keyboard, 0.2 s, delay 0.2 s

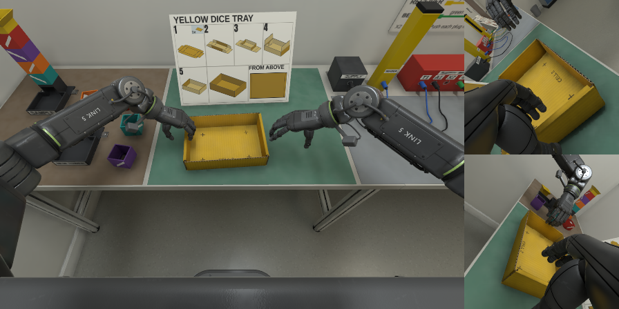R 159 496 359, -14 99 3, -97 -14 20, 81, tips 13 -10 103, 18 89 104, 4 89 106, -11 90 102, -23 87 86. L -161 548 413, -1 100 0, -100 -1 -7, 42, tips 12 -13 104, 18 -69 105, 3 -66 105, -10 -67 102, -23 -69 92. Base. Head 0 57. Camera 1425, 0 84 54, 100 0 0

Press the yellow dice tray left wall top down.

L> a9 f4 z30 thumb 0 11 0 index 0 -10 0 middle 0 -11 0 ring 0 -10 0 little 0 -9 -4
